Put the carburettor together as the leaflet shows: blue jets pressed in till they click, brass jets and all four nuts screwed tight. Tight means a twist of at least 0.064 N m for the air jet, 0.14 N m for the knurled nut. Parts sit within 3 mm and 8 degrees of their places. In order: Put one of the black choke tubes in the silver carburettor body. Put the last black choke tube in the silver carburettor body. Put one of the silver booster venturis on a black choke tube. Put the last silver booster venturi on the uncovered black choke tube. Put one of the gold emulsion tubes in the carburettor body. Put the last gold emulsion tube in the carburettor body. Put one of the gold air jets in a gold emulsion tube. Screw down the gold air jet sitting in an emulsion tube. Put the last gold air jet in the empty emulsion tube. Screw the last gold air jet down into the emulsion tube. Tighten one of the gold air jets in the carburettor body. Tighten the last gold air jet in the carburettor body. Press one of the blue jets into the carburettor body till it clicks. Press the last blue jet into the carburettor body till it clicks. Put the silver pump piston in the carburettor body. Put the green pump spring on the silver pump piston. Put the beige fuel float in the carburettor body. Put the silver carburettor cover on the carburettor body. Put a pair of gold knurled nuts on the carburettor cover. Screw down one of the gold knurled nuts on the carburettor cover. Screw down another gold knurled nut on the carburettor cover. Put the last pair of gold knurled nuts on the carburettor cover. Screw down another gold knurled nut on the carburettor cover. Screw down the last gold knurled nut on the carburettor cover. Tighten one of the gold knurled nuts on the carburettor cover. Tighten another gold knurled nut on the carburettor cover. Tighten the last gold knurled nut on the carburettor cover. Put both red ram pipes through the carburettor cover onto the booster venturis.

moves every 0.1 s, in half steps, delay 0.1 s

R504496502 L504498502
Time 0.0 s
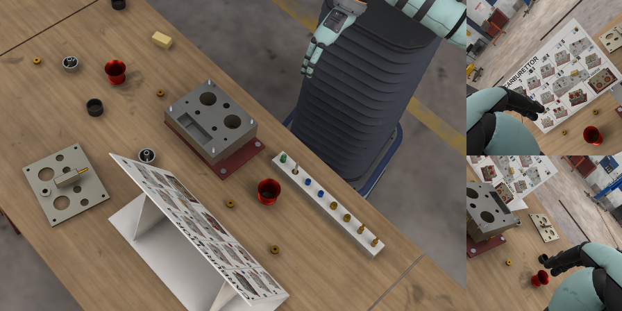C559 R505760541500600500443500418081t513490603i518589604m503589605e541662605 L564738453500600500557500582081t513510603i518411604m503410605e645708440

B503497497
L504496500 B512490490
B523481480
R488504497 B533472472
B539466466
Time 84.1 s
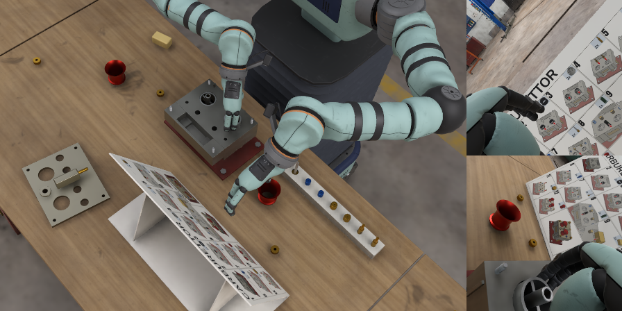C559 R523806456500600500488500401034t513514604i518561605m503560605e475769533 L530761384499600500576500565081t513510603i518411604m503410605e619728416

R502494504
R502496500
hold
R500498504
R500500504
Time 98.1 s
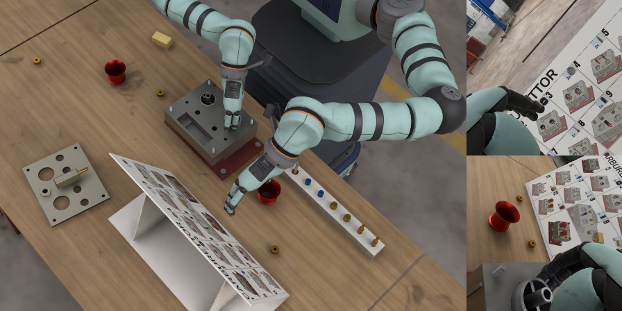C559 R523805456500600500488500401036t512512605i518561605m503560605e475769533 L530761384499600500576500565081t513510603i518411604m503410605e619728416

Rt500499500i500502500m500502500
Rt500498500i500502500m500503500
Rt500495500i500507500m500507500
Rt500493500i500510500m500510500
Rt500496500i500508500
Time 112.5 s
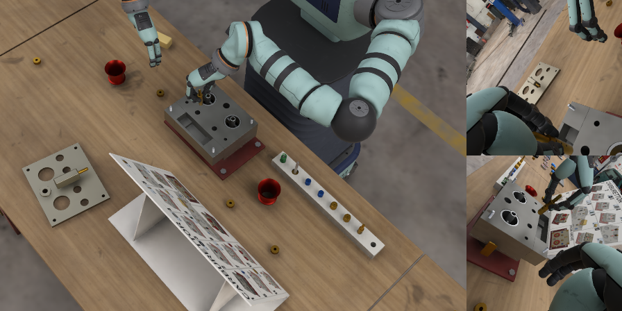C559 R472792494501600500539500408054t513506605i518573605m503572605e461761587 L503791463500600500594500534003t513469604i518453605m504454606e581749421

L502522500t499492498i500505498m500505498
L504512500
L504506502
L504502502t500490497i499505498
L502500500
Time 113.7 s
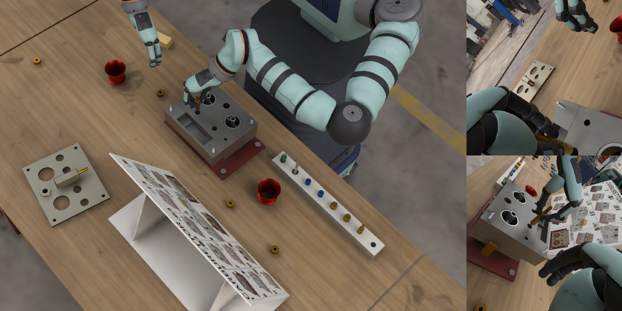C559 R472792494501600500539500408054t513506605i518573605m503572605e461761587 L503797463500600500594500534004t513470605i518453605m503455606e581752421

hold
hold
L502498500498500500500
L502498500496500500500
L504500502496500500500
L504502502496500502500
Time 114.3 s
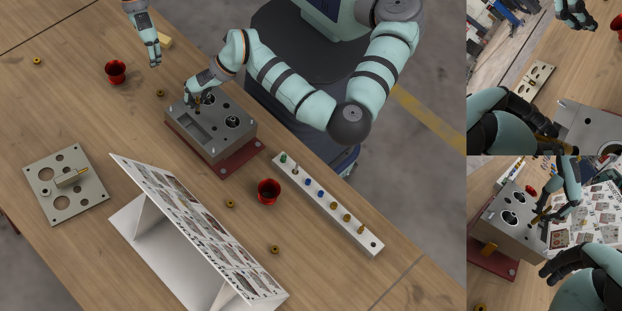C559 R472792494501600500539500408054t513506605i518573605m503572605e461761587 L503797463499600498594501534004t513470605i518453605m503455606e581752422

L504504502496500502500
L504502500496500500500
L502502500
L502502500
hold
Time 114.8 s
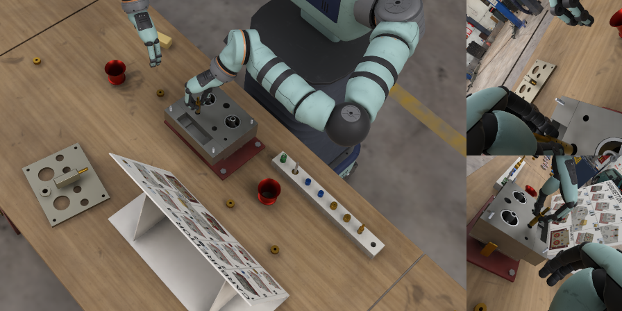C559 R472792494501600500539500408054t513506605i518573605m503572605e461761587 L503799463499600495594503534004t513470605i518453605m503455606e581753422

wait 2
L502498502
L500500502
L500502502
L502504502
L502506502
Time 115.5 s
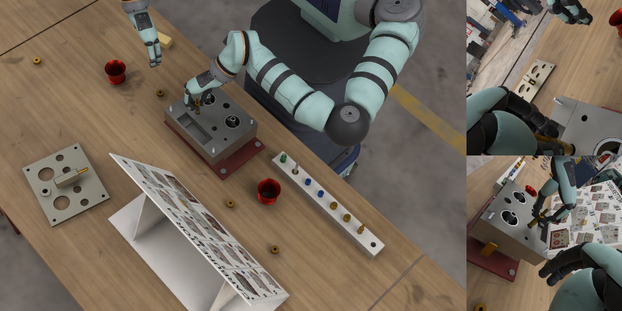C559 R472792494501600500539500408054t513506605i518573605m503572605e461761587 L503799463499600496594503534004t513470605i518453605m503455606e580754422

L502506502
L502506500
L502508500
L504508500
L504506500
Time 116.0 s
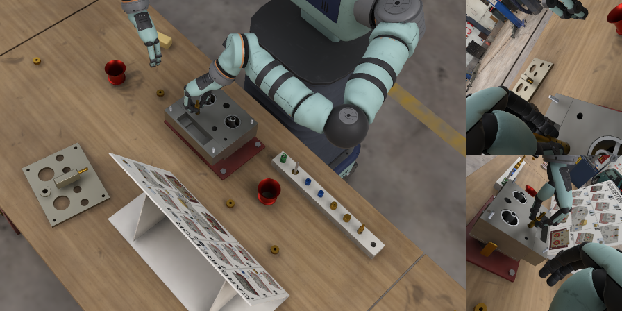C559 R472792494501600500539500408054t513506605i518573605m503572605e461761587 L502802463499600496594502534004t513470605i518453605m503455606e580756422

L502506502
L502506502
L502506502
L502504500
hold
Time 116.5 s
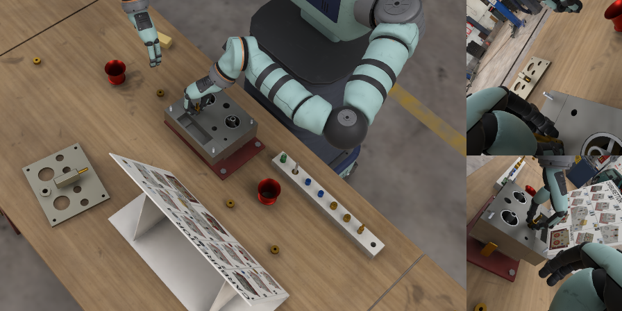C559 R472792494501600500539500408054t513506605i518573605m503572605e461761587 L502805463499600496594503534004t513470605i518453605m503455606e580758423

hold
hold
Lt499495498i500502499m500503498
Lt500501500i500501500m500501500
Li500499500m500499500
Lt500501500i500498500m500498500
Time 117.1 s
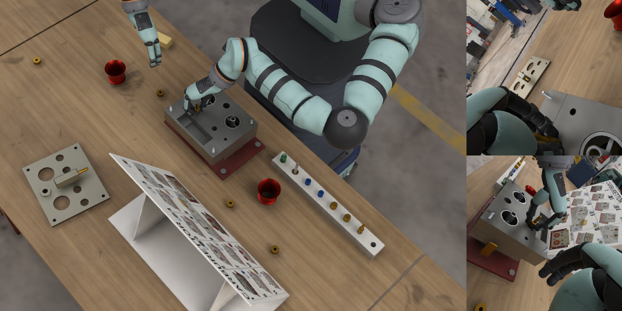C559 R472792494501600500539500408054t513506605i518573605m503572605e461761587 L502805463499600496594503534005t513471605i518452605m503454606e580758423

Lt500502500i500497500m500497500
Lt500503500i500497500m500497500
Lt500508499i500492500m500489499
Lt500509499i500490500m500488499
Lt500507500
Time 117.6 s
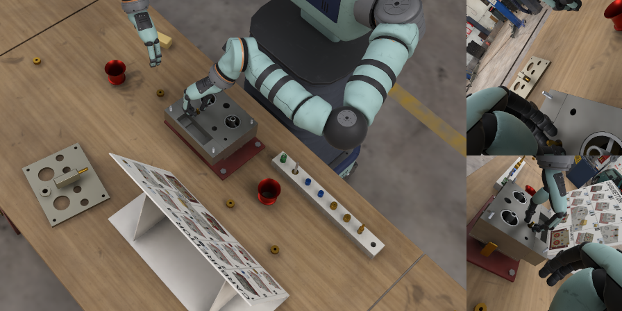C559 R472792494501600500539500408054t513506605i518573605m503572605e461761587 L502805463499600496594503534017t513476605i518446605m503447605e580758423

hold
hold
hold
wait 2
L502490502
L502478502
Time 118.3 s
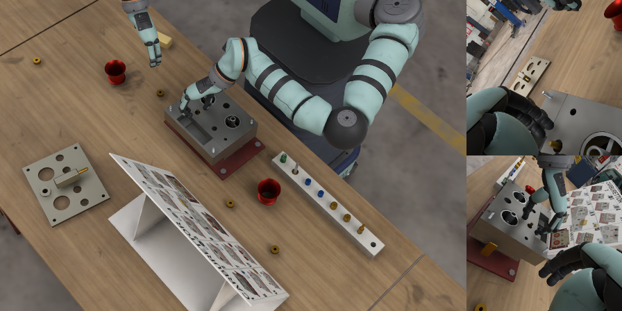C559 R472792494501600500539500408054t513506605i518573605m503572605e461761587 L502805463499600496594503534030t513482605i518440605m503440605e580758422

L502462500
L508452497
L521452488
L538460476500498500500
L560476462500496500500
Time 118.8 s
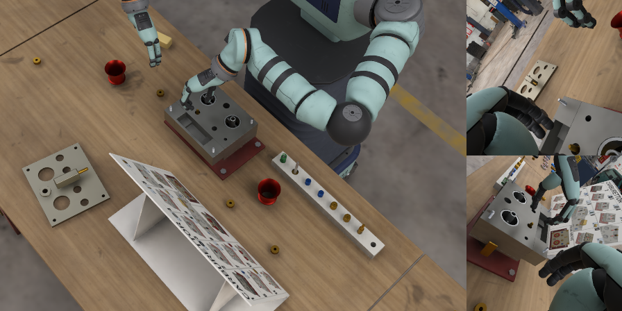C559 R472792494501600500539500408054t513506605i518573605m503572605e461761587 L505795461499600495594503534030t513482605i518440605m503440605e584750420

L579490450500494500500
L585496443502494500500
L583500443502494498500
L581500445502494498500
L583500445
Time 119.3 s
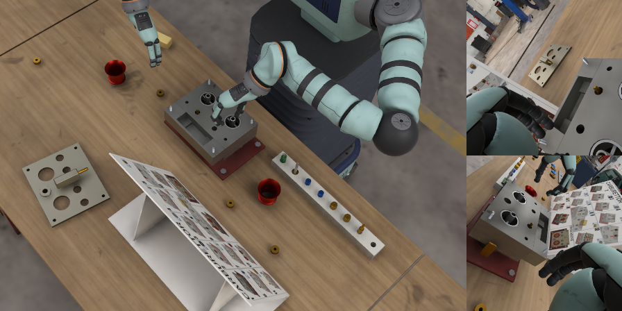C559 R472792494501600500539500408054t513506605i518573605m503572605e461761587 L525793447498600496592503539030t513482605i518440605m503440605e611747413

L587500445500494500500
L589500445500494500500
L589500445502494498500
L587500443502494498500
L584500441502494498500
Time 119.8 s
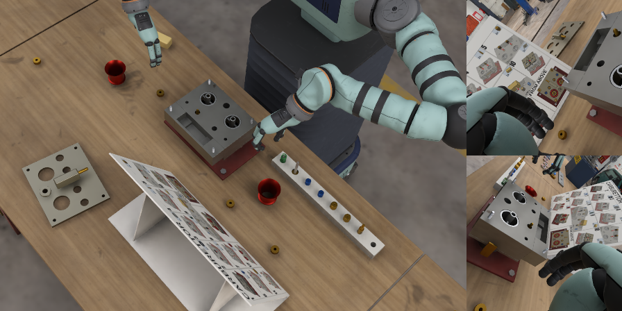C559 R472792494501600500539500408054t513506605i518573605m503572605e461761587 L549793431499600497590502544030t513482605i518440605m503440605e643738419

L582498441502494498500
L583500445502494500500
L583500449500494500500
L581500451500494500500
L579500452502494500500
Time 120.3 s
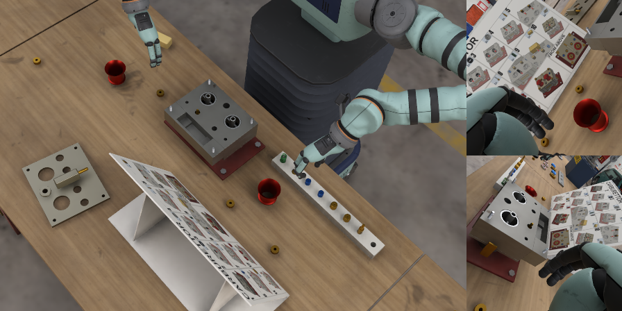C559 R472792494501600500539500408054t513506605i518573605m503572605e461761587 L572794416499600498588502548030t513482605i518440605m503440605e662722436

L579500450502494498500
L579500448
L579500448500496500500
L575504448500494500500
L562518459
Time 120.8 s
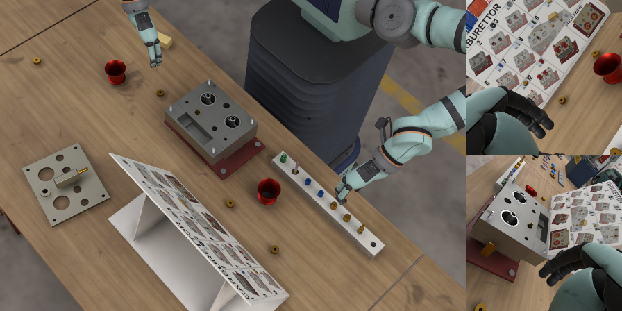C559 R472792494501600500539500408054t513506605i518573605m503572605e461761586 L593795401499600500585501553030t513482605i518440605m503440605e667714446

L545536471500498498500
L524550483
L511556493
L504550500
L502542502500500500500
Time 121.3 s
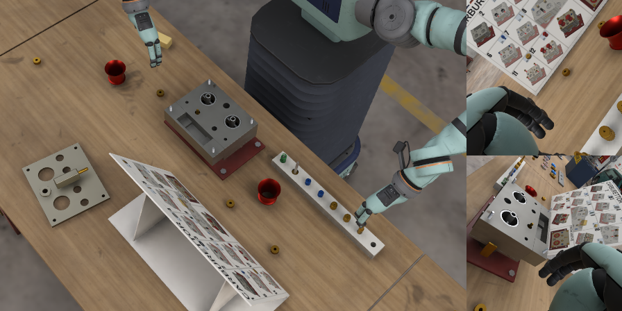C559 R472792494501600500539500408054t513506605i518573605m503572605e461761586 L601808395499600500584501554030t513482605i518440605m503440605e666719441

L502534502
L502530502
L500528502
L500528502
L500524502
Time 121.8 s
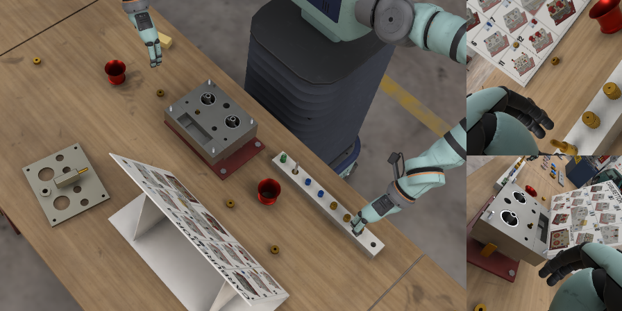C559 R472792494501600500539500408054t513506605i518573605m503572605e461761586 L601818395499600500584501554030t513482605i518440605m503440605e664724436

L500518500
L500512502
L500506502
hold
hold
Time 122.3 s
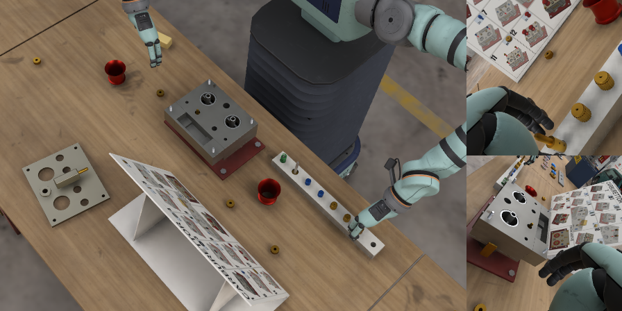C559 R472792494501600500539500408054t513506605i518573605m503572605e461761586 L601822395499600500584501554030t513482605i518440605m503440605e663726435

hold
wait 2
L498496504
hold
L500498504
hold
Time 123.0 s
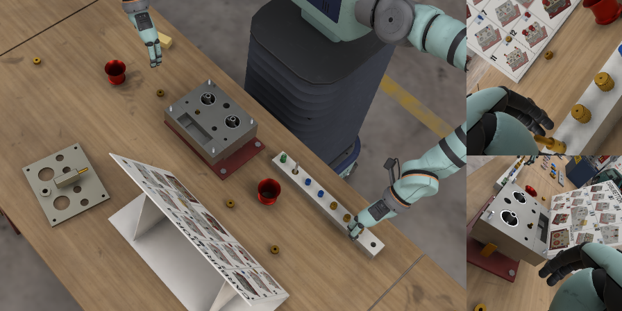C559 R472792494501600500539500408054t513506605i518573605m503572605e461761586 L601822395499600500584501554030t513482605i518440605m503440605e663726435

hold
L500500504t500496500i500502500m500502500
L500502504t500494500i500505500m500505500
Lt500494500
Lt500495500i500505500m500505500
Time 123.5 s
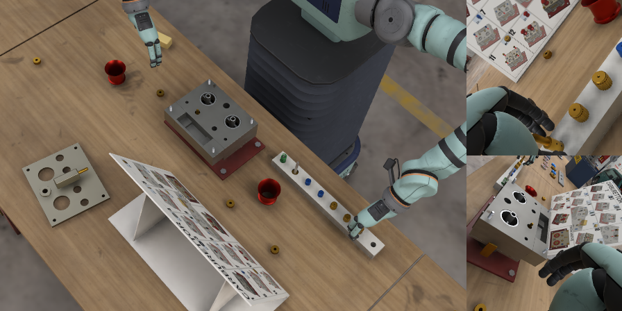C559 R472792494501600500539500408054t513506605i518573605m503572605e461761586 L601823395499600500584501554021t513477605i518444605m503443605e663726435

Lt500495500i500505500m500505500
Lt500495500i500505500m500505500
Lt500495500i500505500m500505500
Lt500495500i500505500m500505500
Lt500495500i500505500m500505500
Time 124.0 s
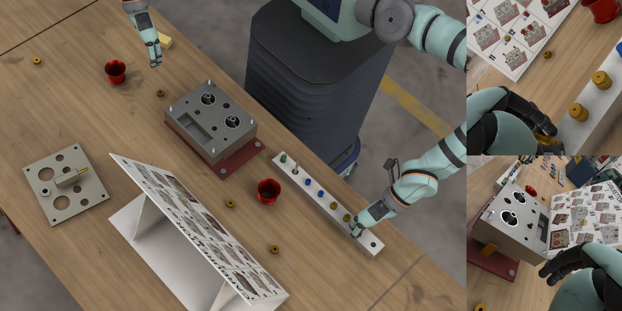C559 R472792494501600500539500408054t513506605i518573605m503572605e461761586 L601823395499600500584501554008t513471605i518450605m503450605e663726435

Lt499499500i500505500m500505500
Lt500496499i500502500m500501500
Lt500491497i499504498m501502499
Lt501485494i499506497m501502498
Lt501484494i499508496m501504497
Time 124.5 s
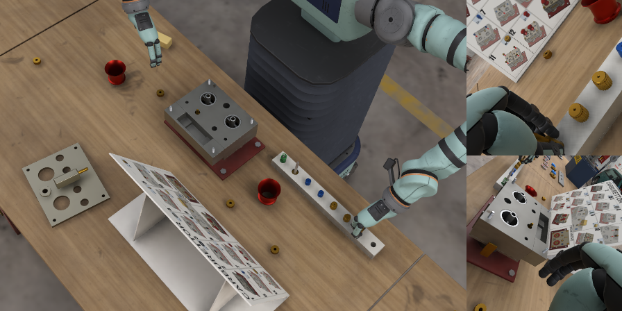C559 R472792494501600500539500408054t513506605i518573605m503572605e461761586 L601823395499600500584501554004t513469605i518453605m503452606e663726435

Lt501486495m500505497
L502490502m500506497
L502482502
L500476504
L498474504
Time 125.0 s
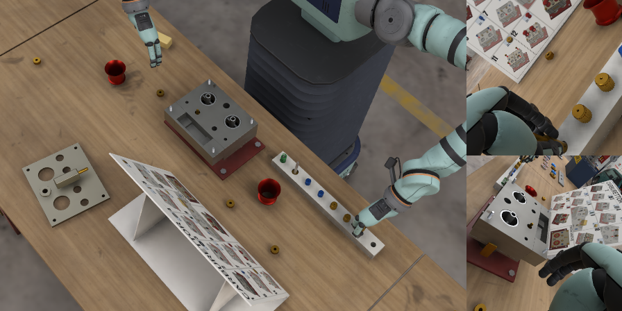C559 R472792494501600500539500408054t513506605i518573605m503572605e461761586 L601820395499600500584501554003t513468604i518453605m503451605e664725436

L500474504
L500470502
L500458500
L500444502
L500428504
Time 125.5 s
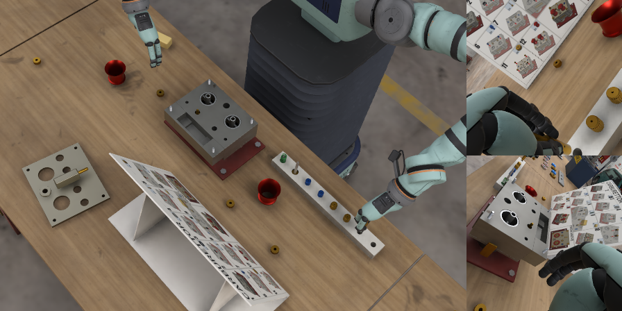C559 R472792494501600500539500408054t513506605i518573605m503572605e461761586 L601810395499600500584501554003t513468604i518453605m503451605e665719440

L496418504e520476534
L482416516
L463424528500502500500
L440450540500506500500
L423476548500506500500
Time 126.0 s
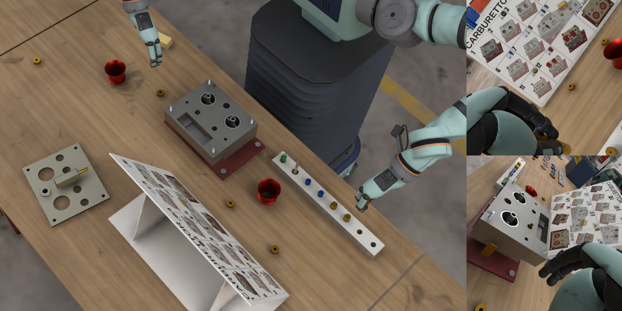C559 R472792494501600500539500408054t513506605i518573605m503572605e461761586 L593791400500600499585501552003t513468604i518454605m503451605e668713447

L415492551500506500500
L415496551500506502500
L417494553500506502500
L419492555498506502500
L418494559498506502500i500506498
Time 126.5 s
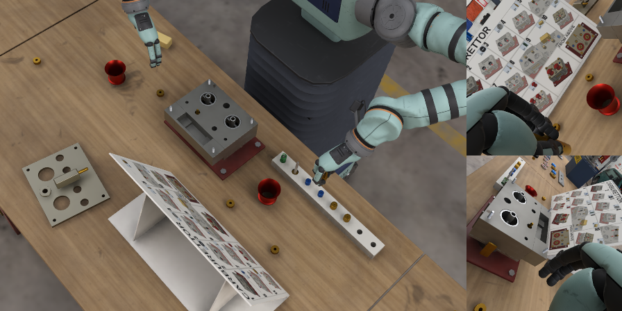C559 R472792494501600500539500408054t513506605i518573605m503572605e461761586 L570790414500600499588501548002t513467604i518454604m503451605e661724433

L416494559500506502500e437568434
L415496557500508500500e423564436
Re502506498 L417496553498508500500
L417496555498506502500
L417498557500506502500
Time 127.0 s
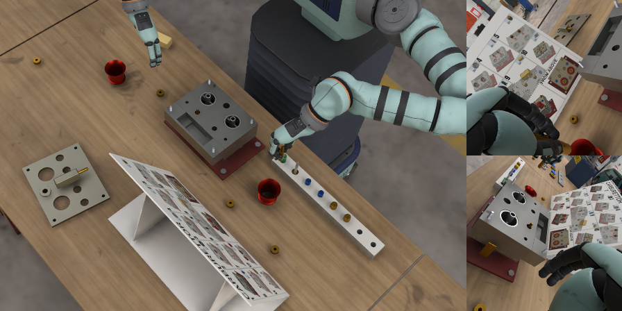C559 R472793494501600500539500408054t513506605i518573605m503572605e461762586 L547790430499600498591501542002t513467604i518455604m503451605e639741417

L415494557500506502500
L416494559500506500500i499505498m501507496
L420494559498506500500
L423496554498506502500
L434496547500506502500
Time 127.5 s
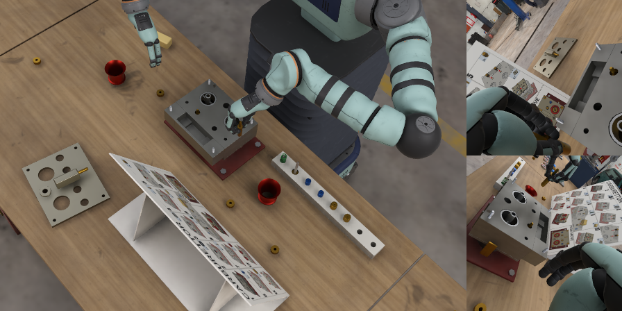C559 R472792494501600500539500408054t513506605i518573605m503572605e461762587 L523789445499600498593501537002t513467604i518455604m503451605e608749414

L448498538500504502500
L463504528498504502500
L476512519
L487518509
L496524502
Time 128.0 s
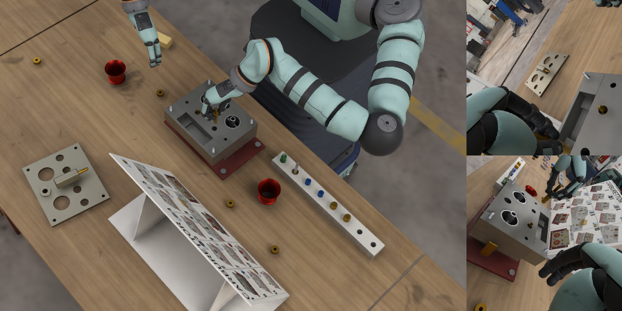C559 R472792494501600500539500408054t513506605i518573605m503572605e461762587 L513792452499600497594502534002t513467604i518455604m503451605e596753416

L502524500
L504520500
L504514500
L504508500
L502502502
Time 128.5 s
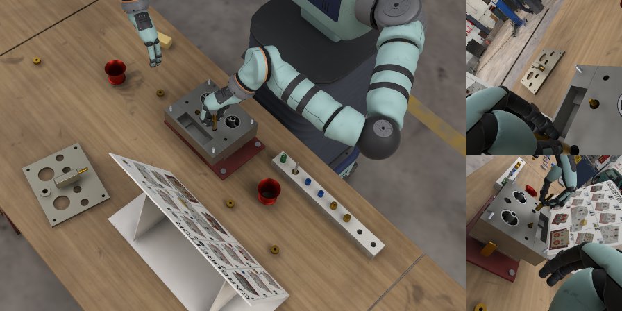C559 R472792494501600500539500408054t513506605i518573605m503572605e461762587 L513798451499600497594502534002t513467604i518455604m503451605e596757416

L502498502
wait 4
L504498500
hold
hold
hold
L502498504
L503498506
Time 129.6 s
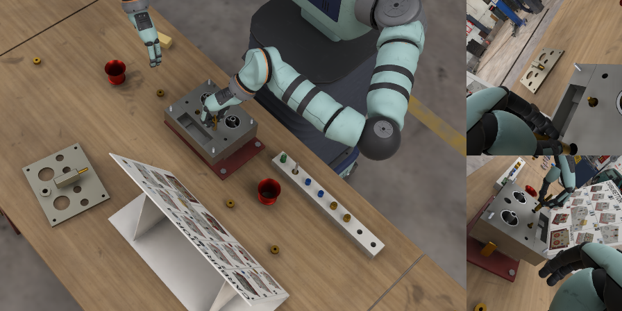C559 R472792494501600500539500408054t513506605i518573605m503572605e461762587 L514798451499600497594502534002t513467604i518455604m503451605e597757417

L503498506498500502500
L503498506498500504500t500489496i499504499m501508497
L501500506
L500500504
L502500502498500500500
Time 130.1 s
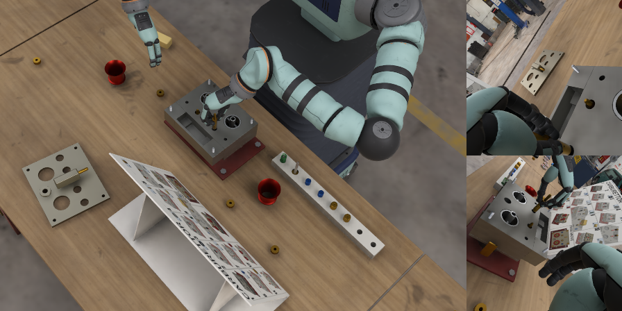C559 R472792494501600500539500408054t513506605i518573605m503572605e461762587 L513799453497600497594504534002t513467604i518455605m504451605e596758417

hold
hold
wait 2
L502500500
L502502500
L504504500
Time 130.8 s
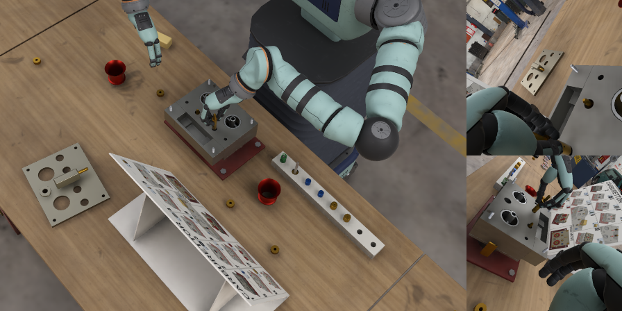C559 R472792494501600500539500408054t513506605i518573605m503572605e461762587 L513800452497600496594504534002t513467604i518455605m504451605e596758417

L504506502
L502508502
L500508502
L502508502
L502508500
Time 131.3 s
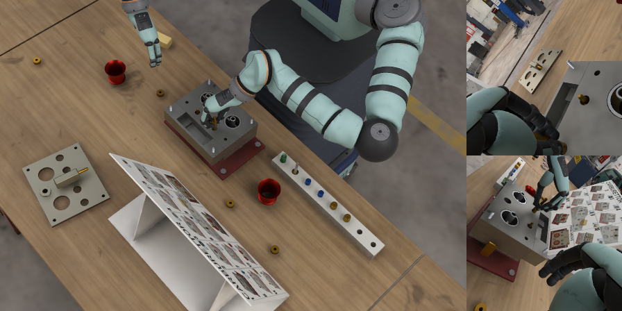C559 R472792494501600500539500408054t513506605i518573605m503572605e461762587 L513802453497600496594504534002t513467604i518455605m504451605e596760417

L502508500
L504508500m500509495
L504506500
L502502500
hold
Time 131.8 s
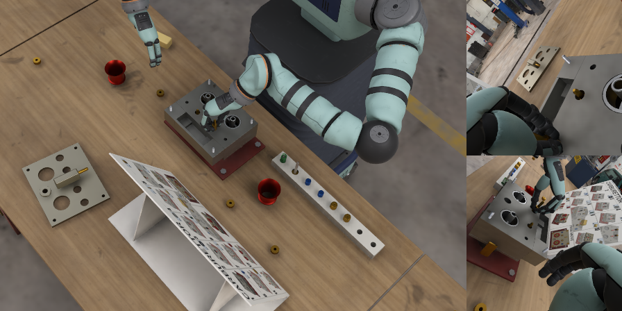C559 R472792494501600500539500408054t513506605i518573605m503572605e461762587 L514805452497600496594504534002t513467604i518455605m503451605e597762417

hold
Lt500492497i500503499m501506497
Lt500497499i500501499m500502499
Lt500501500i500499500m500499500
Lt500501500i500498500m500499500
Lt500502500i500498500m500498500
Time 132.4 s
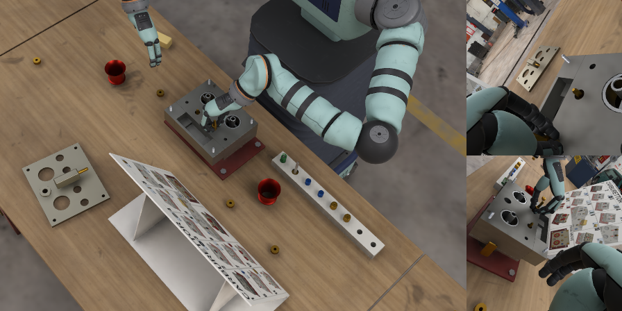C559 R472792494501600500539500408054t513506605i518573605m503572605e461762587 L513805452497600496594504534004t513468604i518454605m503450605e597762417

Lt500502500i500497500m500498500
Lt500506500i500493501m500495500
Lt500514500i500486501m500489500
Lt499514500i500488500m501492500
Lt499513500i500493500m501496500
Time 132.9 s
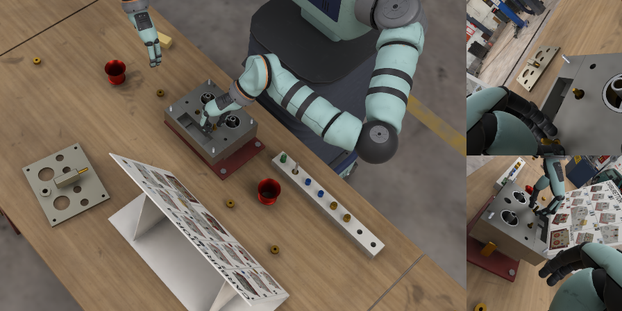C559 R472792494501600500539500408054t513506605i518573605m503572605e461762587 L513805452497600496594504534021t513477604i518444606m503442605e597762417

Lt499508499
Lt500502500
Lt500497500
hold
hold
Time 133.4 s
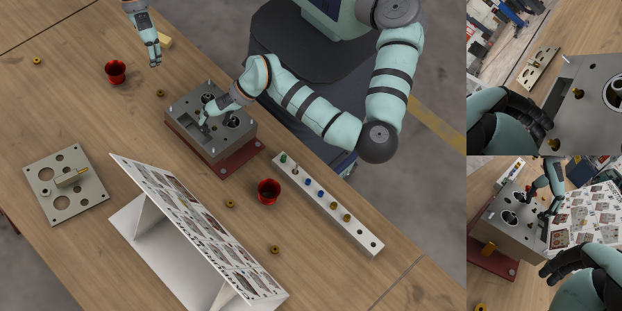C559 R472792494501600500539500408054t513506605i518573605m503572605e461762587 L513805452497600496594504534032t512484604i518440606m504440605e597762417

Lt500498500
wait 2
L502490500
L502480500
L504464502
L506452501
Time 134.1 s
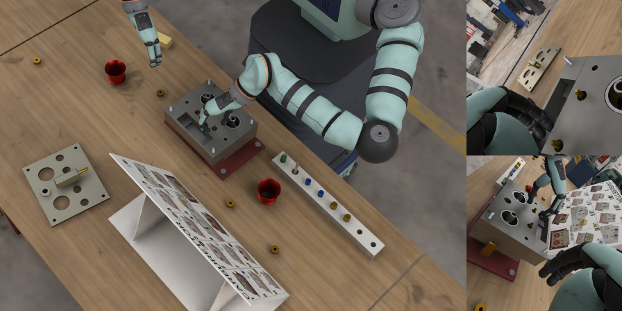C559 R472792494501600500539500408054t513506605i518573605m503572605e461762587 L514803452497600496594504534029t513482604i518440606m504440605e597759417

L521450490
L538456478502498500500
L557474468502494500500
L572492460500492500500
L582500457502492498500
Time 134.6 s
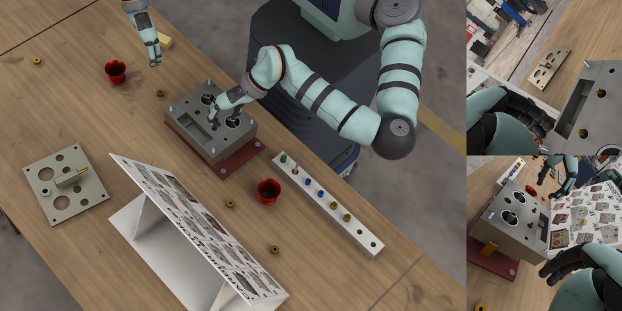C559 R472792494501600500539500408054t513506605i518573605m503572605e461762587 L523793447497600496593505537029t513482604i518440606m504440605e610752414

L584502455502492498500
L586504453502492498500
L587506449502492498500
L585504447502492498500
L583500447500492498500
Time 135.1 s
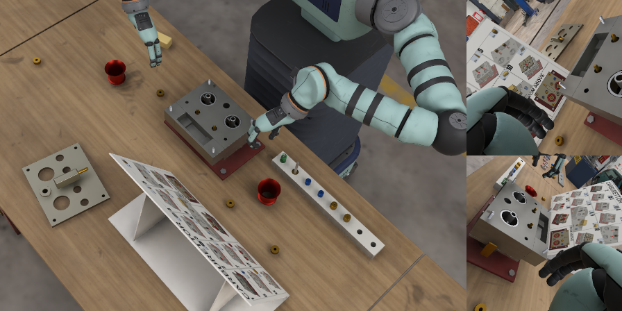C559 R472792494501600500539500408054t513506605i518573605m503572605e461762587 L546794433498600498590503544029t513482604i518440606m504440605e640743418

L583498449500492500500
L583498451502492500500
L581498449502492498500
L579498450502492498500
L581500449502494498500
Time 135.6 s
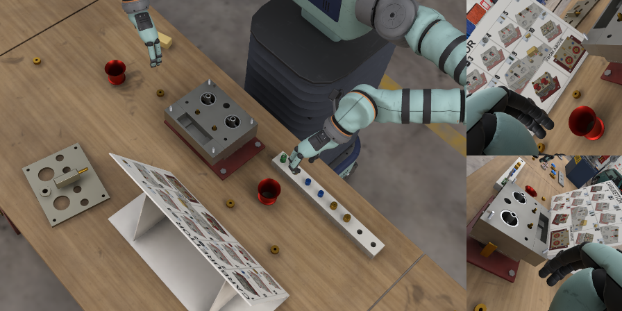C559 R472792494501600500539500408054t513506605i518573605m503572605e461762586 L568795419498600499587502550029t513482604i518440606m504440605e660725433

L585502449502492498500
L584502453500492500500
L574506460500492500500e516472537
L561520470502494498500
L546536477502496498500
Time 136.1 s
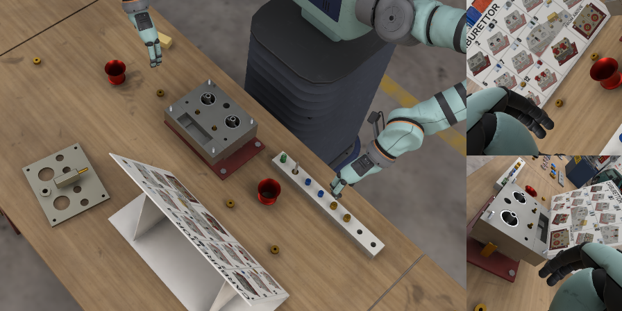C559 R472792494501600500539500408054t513506605i518573605m503572605e461762586 L590797406499600500583501556029t513482604i518440606m504440605e666714444

L523550488
L508556495
L502548498
L500536502
L498526504
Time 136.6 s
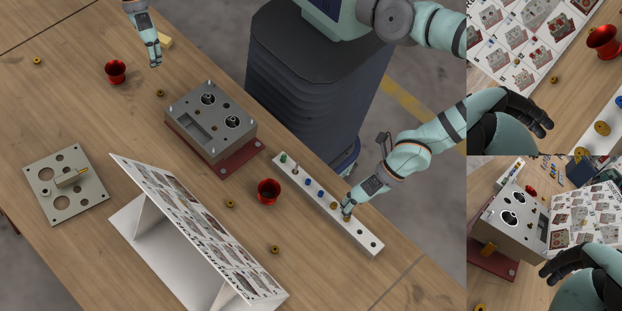C559 R472792494501600500539500408054t513506605i518573605m503572605e461762586 L594811403500600500582500557029t513482604i518440606m504440605e665720439

L500518502
L500510502
L500506502
hold
hold
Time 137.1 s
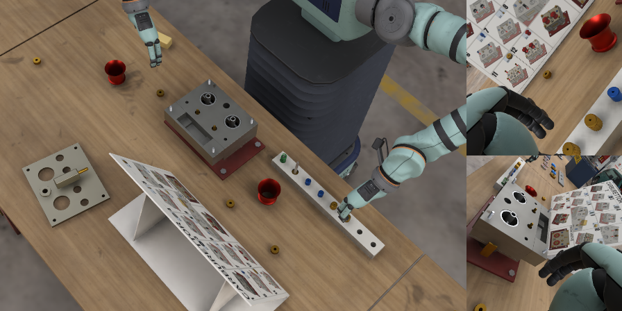C559 R472792494501600500539500408054t513506605i518573605m503572605e461762586 L594815403500600500582500557029t513482604i518440606m504440605e664723437

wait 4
L498496504
hold
hold
hold
L502498502t500501500i500499500
Lt500507501i499492501m500508495
Lt500517501i497481501m501520481
